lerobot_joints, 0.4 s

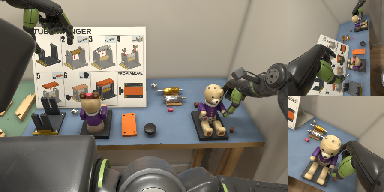R joints 136 102 -122 100 98 -66 4, 404 -486 85, 1 28 -96, 100 0 1, 31, tips 16 15 124, 16 76 125, 6 45 62, -10 43 56, -22 42 51. L joints 136 31 -95 100 121 -66 18, 389 1 321, 0 0 -100, -57 82 0, 43, tips 15 -7 124, 15 -86 125, 6 -43 74, -10 -41 65, -21 -39 60. Torso joints 284. Camera -109 -205 546, 78 -3 -62, -4 -100 0
{"right_j1.pos": 136.2, "right_j2.pos": 102.1, "right_j3.pos": -122.5, "right_j4.pos": 100.0, "right_j5.pos": 97.8, "right_j6.pos": -66.4, "right_j7.pos": 3.6, "right_grip.pos": 32, "right_thumb_x.pos": 16.2, "right_thumb_y.pos": 14.6, "right_thumb_z.pos": 124.3, "right_index_x.pos": 15.6, "right_index_y.pos": 76.1, "right_index_z.pos": 125.5, "right_middle_x.pos": 6.2, "right_middle_y.pos": 44.8, "right_middle_z.pos": 62.3, "right_ring_x.pos": -10.2, "right_ring_y.pos": 42.9, "right_ring_z.pos": 56.0, "right_little_x.pos": -21.9, "right_little_y.pos": 41.8, "right_little_z.pos": 50.5, "left_j1.pos": 135.8, "left_j2.pos": 30.7, "left_j3.pos": -94.5, "left_j4.pos": 99.7, "left_j5.pos": 121.3, "left_j6.pos": -65.9, "left_j7.pos": 18.0, "left_grip.pos": 44, "left_thumb_x.pos": 15.0, "left_thumb_y.pos": -7.2, "left_thumb_z.pos": 124.3, "left_index_x.pos": 15.0, "left_index_y.pos": -86.4, "left_index_z.pos": 125.4, "left_middle_x.pos": 6.2, "left_middle_y.pos": -43.3, "left_middle_z.pos": 74.2, "left_ring_x.pos": -9.7, "left_ring_y.pos": -40.7, "left_ring_z.pos": 65.4, "left_little_x.pos": -21.4, "left_little_y.pos": -38.8, "left_little_z.pos": 59.6, "t1.pos": 283.5}

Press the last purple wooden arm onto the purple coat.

{"right_j1.pos": 136.3, "right_j2.pos": 101.9, "right_j3.pos": -122.2, "right_j4.pos": 99.8, "right_j5.pos": 97.9, "right_j6.pos": -66.6, "right_j7.pos": 3.7, "right_grip.pos": 16, "right_thumb_x.pos": 16.2, "right_thumb_y.pos": 37.6, "right_thumb_z.pos": 120.3, "right_index_x.pos": 17.8, "right_index_y.pos": 53.3, "right_index_z.pos": 120.4, "right_middle_x.pos": 6.2, "right_middle_y.pos": 44.8, "right_middle_z.pos": 62.2, "right_ring_x.pos": -10.6, "right_ring_y.pos": 42.4, "right_ring_z.pos": 55.8, "right_little_x.pos": -21.3, "right_little_y.pos": 41.4, "right_little_z.pos": 50.8, "left_j1.pos": 135.8, "left_j2.pos": 30.7, "left_j3.pos": -94.5, "left_j4.pos": 99.7, "left_j5.pos": 121.3, "left_j6.pos": -65.9, "left_j7.pos": 18.0, "left_grip.pos": 45, "left_thumb_x.pos": 15.0, "left_thumb_y.pos": -6.6, "left_thumb_z.pos": 124.3, "left_index_x.pos": 15.0, "left_index_y.pos": -87.0, "left_index_z.pos": 125.4, "left_middle_x.pos": 6.2, "left_middle_y.pos": -43.6, "left_middle_z.pos": 73.9, "left_ring_x.pos": -9.8, "left_ring_y.pos": -40.7, "left_ring_z.pos": 65.5, "left_little_x.pos": -21.0, "left_little_y.pos": -39.3, "left_little_z.pos": 59.2, "t1.pos": 283.5}
